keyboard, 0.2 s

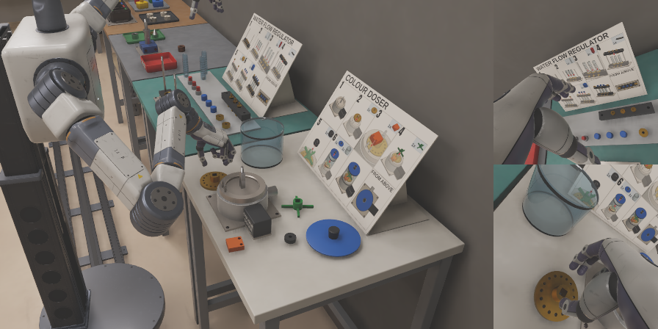R -95 740 1142, 0 100 0, 98 0 21, 44, tips 15 17 124, 24 77 126, 6 76 125, -10 40 66, -22 39 60. L -132 425 1543, 0 100 0, -73 0 -68, 96, tips 15 12 123, 21 -106 124, 4 -106 125, -13 -107 122, -28 -104 102. Base. Camera 809, 0 55 83, 100 0 0

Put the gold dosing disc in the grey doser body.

R> a1 s8
